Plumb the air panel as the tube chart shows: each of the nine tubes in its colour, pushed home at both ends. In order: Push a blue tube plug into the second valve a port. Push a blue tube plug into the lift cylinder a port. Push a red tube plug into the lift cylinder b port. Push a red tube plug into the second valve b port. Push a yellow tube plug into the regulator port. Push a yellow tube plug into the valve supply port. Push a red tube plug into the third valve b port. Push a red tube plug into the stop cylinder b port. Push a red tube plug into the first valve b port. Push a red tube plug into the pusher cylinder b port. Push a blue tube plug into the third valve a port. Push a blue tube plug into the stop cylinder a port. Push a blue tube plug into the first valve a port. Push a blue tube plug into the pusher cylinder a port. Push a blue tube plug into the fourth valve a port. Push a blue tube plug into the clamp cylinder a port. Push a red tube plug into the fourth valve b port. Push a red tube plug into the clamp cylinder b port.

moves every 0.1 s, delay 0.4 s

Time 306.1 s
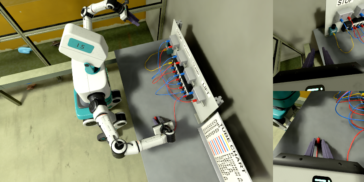C564 R527813348478574564594499533027e469752286 L495756523567574508511501401033e394748544

hold
hold
hold
R500503501
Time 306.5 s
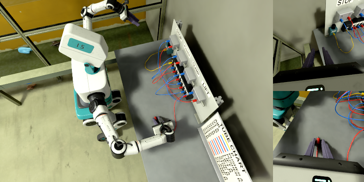C564 R527813348479574564595499532023e468752285 L495756523567574508511501401033e394748544

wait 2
R500496501500503500500
R501487501500507500500
R502474502500512500500
R503467503500515500500
R504469504500515500500
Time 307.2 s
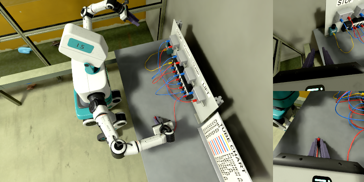C564 R526813348479574564595500532013e468752285 L495756523567574508511501401033e394748544

R505475504500513501500
R504486503501507501500
R501496502501502500500
R500500500
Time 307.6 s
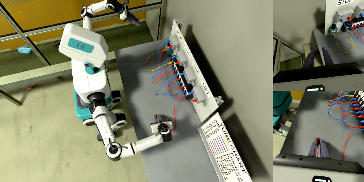C564 R528801349492574567599499513013e460755281 L495756523567574508511501401033e394748544

hold
R501499500500501500500
R502493503500504500500
R505486506499508500500
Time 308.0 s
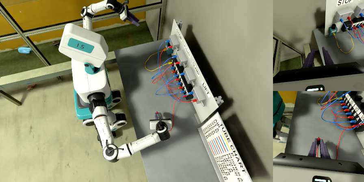C564 R529797350498574568600500503013e459756280 L495756523567574508511501401033e394748544

R509479511499513500500
R512474516500516500500
R516474520501518499500
R518475522501518499500
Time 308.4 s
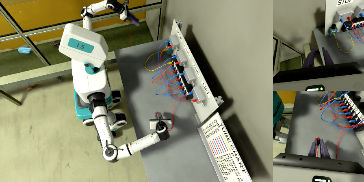C564 R529795351500574568600500500013e458756280 L495756523567574508511501401033e394748544

R519476524500518500500e508483506
R521477526500519500500e510477509
R521479526500519500500
R521477525501518499500
